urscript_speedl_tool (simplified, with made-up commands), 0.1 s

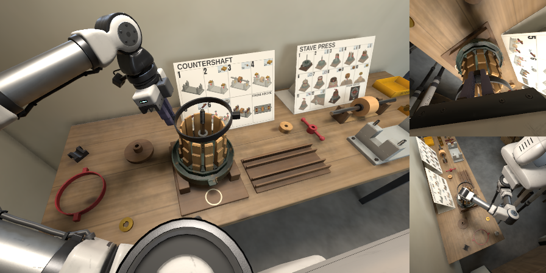R -97 339 356, 29 96 -2, 8 -1 100, 14. Base. Camera 1418, 0 76 65, 100 0 0

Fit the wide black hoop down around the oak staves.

speedl(in_tool([0.003, 0.060, -0.004, 0.18, 0.26, 0.68]), a=5)
rq_move(254)
set_base([0.000, 0.000, 0.00])
